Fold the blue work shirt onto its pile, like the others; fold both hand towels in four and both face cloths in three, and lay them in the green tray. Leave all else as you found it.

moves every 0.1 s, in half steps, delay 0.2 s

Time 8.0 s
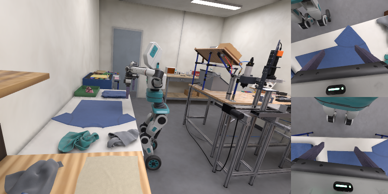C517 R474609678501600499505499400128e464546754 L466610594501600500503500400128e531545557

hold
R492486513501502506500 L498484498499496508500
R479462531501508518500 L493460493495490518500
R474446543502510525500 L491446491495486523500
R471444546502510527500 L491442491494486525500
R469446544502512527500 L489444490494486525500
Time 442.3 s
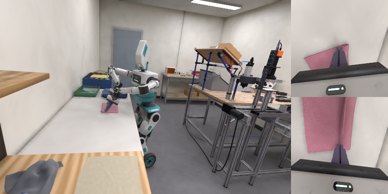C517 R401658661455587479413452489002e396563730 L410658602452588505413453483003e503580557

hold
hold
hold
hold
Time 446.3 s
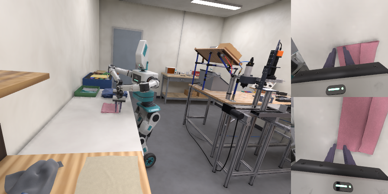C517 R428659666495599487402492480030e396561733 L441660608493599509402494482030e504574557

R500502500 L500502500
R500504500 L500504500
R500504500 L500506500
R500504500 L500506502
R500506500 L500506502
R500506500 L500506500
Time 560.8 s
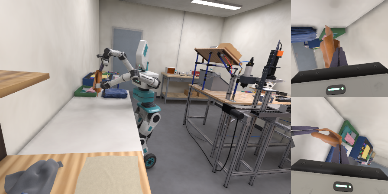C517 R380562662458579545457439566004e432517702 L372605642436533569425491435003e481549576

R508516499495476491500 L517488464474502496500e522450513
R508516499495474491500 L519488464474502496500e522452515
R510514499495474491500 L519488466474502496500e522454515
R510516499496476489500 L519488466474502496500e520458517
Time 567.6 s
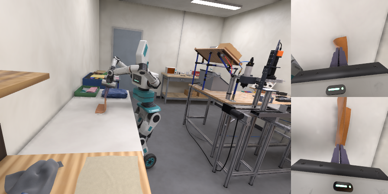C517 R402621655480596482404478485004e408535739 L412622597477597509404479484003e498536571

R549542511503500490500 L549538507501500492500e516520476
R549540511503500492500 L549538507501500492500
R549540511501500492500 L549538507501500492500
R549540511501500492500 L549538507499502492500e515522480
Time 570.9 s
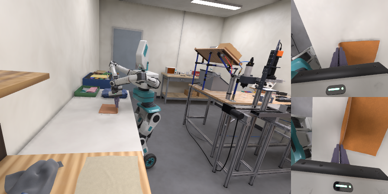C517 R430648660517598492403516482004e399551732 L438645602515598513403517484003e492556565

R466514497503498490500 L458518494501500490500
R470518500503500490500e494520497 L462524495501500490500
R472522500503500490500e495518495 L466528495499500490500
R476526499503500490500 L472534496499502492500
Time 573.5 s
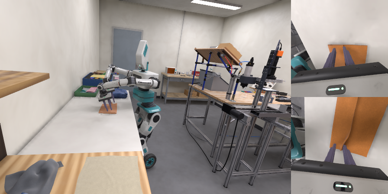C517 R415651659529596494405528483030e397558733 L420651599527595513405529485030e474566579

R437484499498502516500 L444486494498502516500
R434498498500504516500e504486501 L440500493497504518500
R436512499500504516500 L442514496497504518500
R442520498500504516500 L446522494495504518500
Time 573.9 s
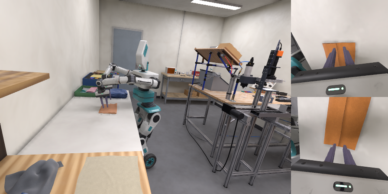C517 R402646658517598492403516483030e398555734 L408646598515598511403517485030e471565582

R456522500500504512500 L458524496496504514500
R470520500501502506500 L474520498499504508500
R484512500 L488510498499502504500
R496504499500500502500
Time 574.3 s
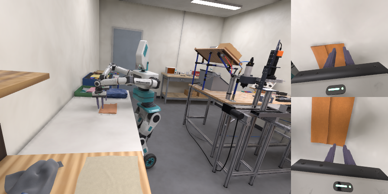C517 R390649658508599492401507486030e398556733 L398650597505599509401506488030e468569586

L500500500500500502500
hold
hold
hold
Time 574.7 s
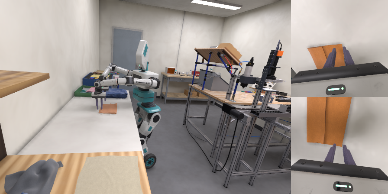C517 R389650658507599492401506486030e398556732 L397651596503600509401504489030e469569585

hold
hold
R502500500
hold
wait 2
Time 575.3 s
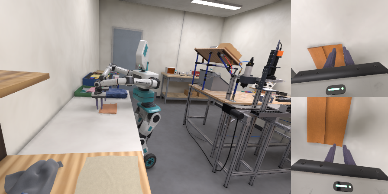C517 R389650658507599492401505486030e398556733 L397651596503600509401504489030e469569585

R500510500 L500510502
R500520498 L499522504500498500500
R502530498 L501532506
R502534498 L501536504500498500500
R500530498 L501530504
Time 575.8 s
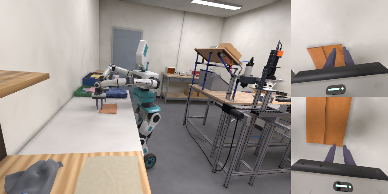C517 R389653658507599492401506486030e397558732 L397654597503600509401504488030e468571585

R500520498 L499520504
R500510498 L500510502
hold
L500500500
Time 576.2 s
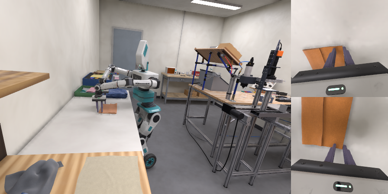C517 R390659657507599492401506486030e397561730 L397660598503600509401505487030e468574586

hold
hold
R500504500 L500502500
R500506500 L500506500
R500506500 L500508500
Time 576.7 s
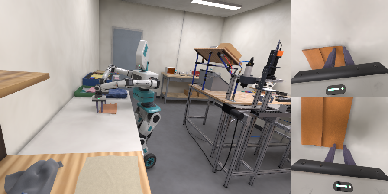C517 R390659657507599492401505486030e397561730 L397660598503600509401504487030e468574586

R500506500 L500506502
R500508500 L500508502
R500508500
R500508500
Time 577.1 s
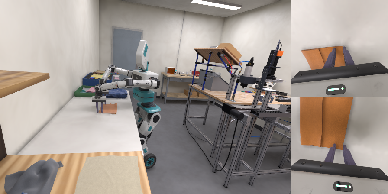C517 R390660657506599492401505486030e397561730 L397661598503600509401504487030e468574586

hold
hold
L500508500
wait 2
R500508500500500500490 L500508500500498500490
R500508500500500500490 L500508500500498500490
R500508500500500498490 L500508500502500498490
R500506500
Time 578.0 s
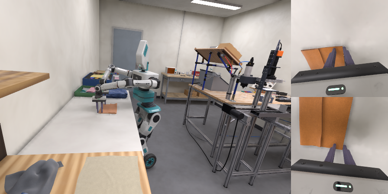C517 R390660657506600492401505486030e397561730 L397661598503600508401504486030e468574586

R502506500500500498490 L502508502500500500490
R502508500500500500490 L502508502500500500490
R502506500500500500495 L502508500500500500490
R502506500500500498495 L500508500500500500493
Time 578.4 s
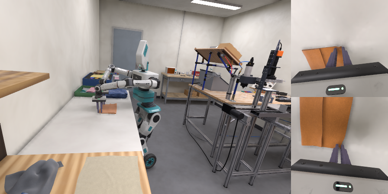C517 R389661657506599492401505486010e397561730 L397661598503600509401504486013e468574586

R502508500500500498495 L500508500500500498494
L500508500500500498494
L500510500500500500494
hold
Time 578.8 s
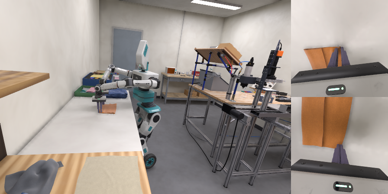C517 R390661657506599492401505486001e397561730 L397661598503600509401505486012e468574586

L500508498
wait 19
L500510498
hold
L500508498
hold
hold
hold
hold
hold
hold
L500510498
hold
L500508498
hold
hold
hold
hold
hold
hold
L500510498
hold
L500508498
hold
hold
hold
hold
hold
hold
hold
R500496502503498492500
R501486504506498487500
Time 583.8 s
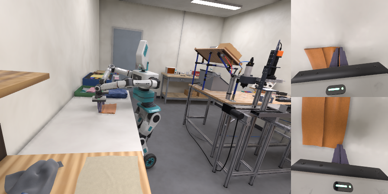C517 R390661657506599492401505486001e397561730 L397661598503600509401504486005e468574586

R500488500
R500494498501500496500
hold
hold
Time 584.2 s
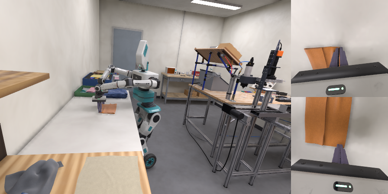C517 R390658658512599495402511486000e396562729 L397661598503600509401504486005e468574586

hold
hold
R498502500
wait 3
R496490497500500502536
R494480497
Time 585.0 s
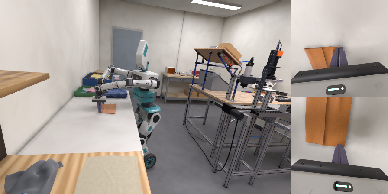C517 R390658658513599494402512486000e396562729 L397661598503600509401504486005e468574586

R496484497
hold
hold
hold
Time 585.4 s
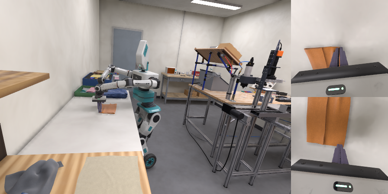C517 R389655657512599494402511486016e397561729 L397661598503600509401504486005e468574586

hold
hold
R499508496
R499514492502500498500
R497518490504500499500
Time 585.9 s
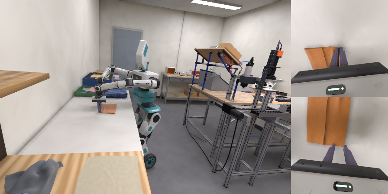C517 R389656657512599494402511486036e397561729 L397661598503600509401504486005e468574586

R497516490
R497510493502500500500
R498504498
hold
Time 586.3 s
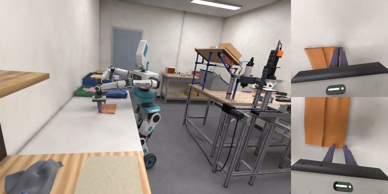C517 R389659655513599496402512486036e396563725 L397661598503600509401504486005e468574586

hold
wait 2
R500502500
R500504500
R500508500
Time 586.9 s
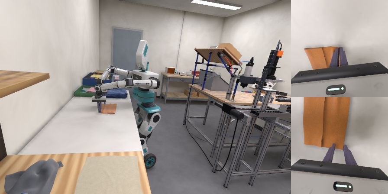C517 R389659655513599497402512486036e396563725 L397661598503600509401504486005e468574586

R500508500
R500508498
R500508498
R500508500
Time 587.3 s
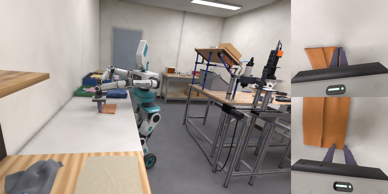C517 R389661655513599497402512486036e396564725 L397661598503600509401504486005e468574586

hold
hold
hold
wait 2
R500508500500500498490
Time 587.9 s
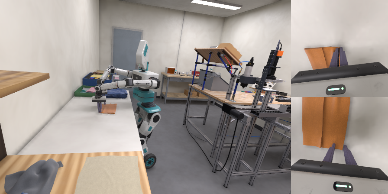C517 R389661655512599497402512486036e396564724 L397661598503600509401504486005e468574586

R500508500500500498490
R500508500500500498490
hold
R502506500500500498490
R502506500500500498490
R502506500500500498490
R500506500500500498492
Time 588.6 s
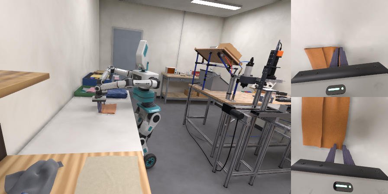C517 R389661655512599497402512486019e396564724 L397661598503600509401504486005e468574586

R500508500500500498492
R502508500500500500492
hold
R500506500
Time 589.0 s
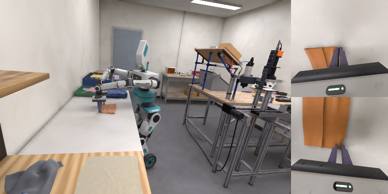C517 R389661655513599497402512486017e396564724 L397661598503600509401504486005e468574586

R498506500500500500495
hold
R498508500
hold
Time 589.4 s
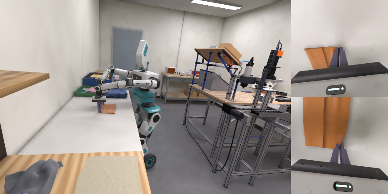C517 R389661655513599497402512486005e396564724 L397661598503600509401504486005e468574586

hold
hold
R498506502
hold
R498508500
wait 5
R498496502497498504500 L502498498
R500484502495498507500 L502486498502498502500
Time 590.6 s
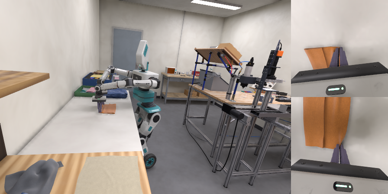C517 R389661655513599497402512486005e396564724 L397661598503600509401504486005e468574586

R504468501492496513500 L506472501501496504500
R512458500489496517500 L510462501501496506500
R520460503491496517500 L516464500501496510500
R525466506494498515500 L520468501498496512500
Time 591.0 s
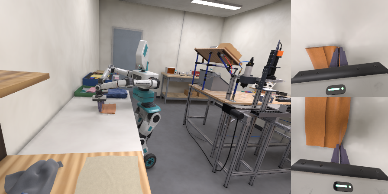C517 R390656655505600492401504484005e397559730 L398657598501600509401502485004e471569581

R530470504496500514500 L528474502498498512500
R534476505498500512500 L534478503498500512500
R536484505498500512500 L538486503498500512500
R538490505498500514500e511470494 L540492504498500512500
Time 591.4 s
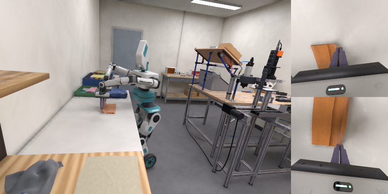C517 R396648656494599487402492483005e399552734 L403650599491599508402493483004e481561572

R542496506498500514500 L542496504498500512500
R543500508498502514500 L542500504498500512500
R541502510498502514500 L542502504498498512500
R539504510498500512500 L540502504498498514500
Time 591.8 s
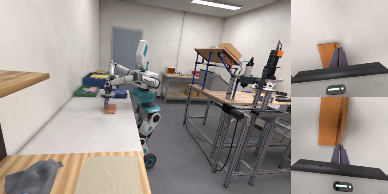C517 R405646657484598486403481484005e402546732 L412648600481598506403483483004e491555565

R541508510500500512500 L540506504498500514500
R539512508500502514500 L540508504498500512500
R537518507498500514500 L538514502498500512500
R535524507498500514500e504502446 L534522501498500512500e536524475
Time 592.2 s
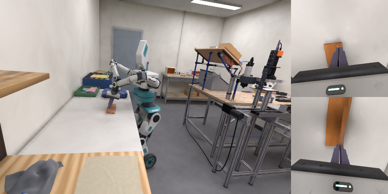C517 R413647659474595484405471485005e403544726 L421649601471596504406472483004e500553561

R529530508498502512500e505510440 L528526502498500512500e532544472
R523532505499502510500 L524530501499498510500e526548475
R518528503499500508500 L516526500499498508500e516542484
R510520501499500506500 L508520501e510530489
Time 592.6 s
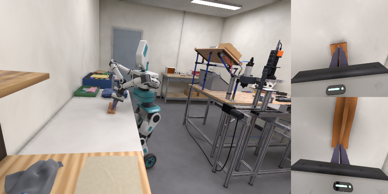C517 R421653661465592483409462486005e403546714 L428653602462592504409463483004e508560555

R504512503 L502512500500500502500
hold
hold
hold
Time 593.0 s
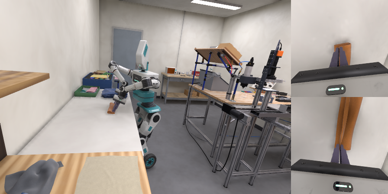C517 R423657661462591482410459486005e403548710 L429657602459591503410460482004e509564554

R492498499 L495498495498500500500
R484496498 L487496494e494508501
R482494499502502502500 L482494495498500500500e494512501
R484494500 L484496496e494512501
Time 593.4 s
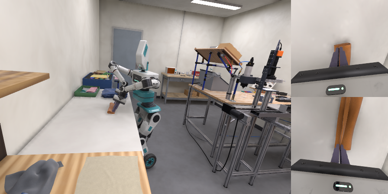C517 R422656661462591482410459486005e403548711 L429657602459591503410460482004e508565554

L491496495e498508500
hold
hold
R500500502500500500525 L500500498498500502526
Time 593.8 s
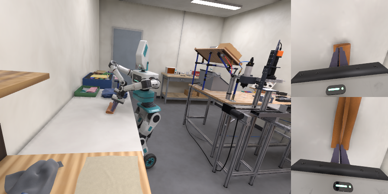C517 R419655660461590483410459487005e403547712 L426656601459591503410460483004e508566554

hold
hold
hold
L500500502
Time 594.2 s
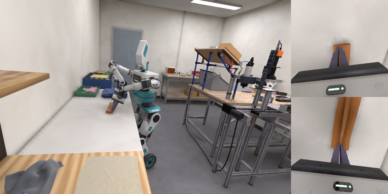C517 R419655661461590483410459487019e403547713 L426656601459591502410459483025e508567554

hold
hold
hold
R500498500 L502498502
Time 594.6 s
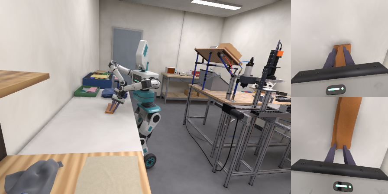C517 R419655661461590483410458487030e403547712 L426656601459591502410459483030e508567554

R504482501500500498500 L504482503501500496500
R510464501501502494500 L506462503501498494500
R508456503497510495500 L510450499499496492500
R503458505490522497500 L513446496496494487500
R501464504488528498500e508478515 L513448492496494487500e496460512
